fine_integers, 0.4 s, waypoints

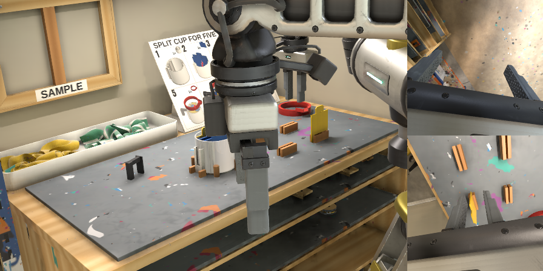R 155 -463 1005, 1 0 -100, 60 -80 0, 30. L 358 317 1119, 0 0 -100, 0 100 0, 110. Base. Camera 410 838 1377, -1 -94 -33, -100 3 -7
15490,-46342,100543,29791,9906,118,2959,35823,31706,111869,26,-31413,14,11000,0,0,0

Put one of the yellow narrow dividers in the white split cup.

8405,-48812,100324,29772,10039,-66,2959,35842,31710,111934,23,-31426,9,11000,-20,6,-1
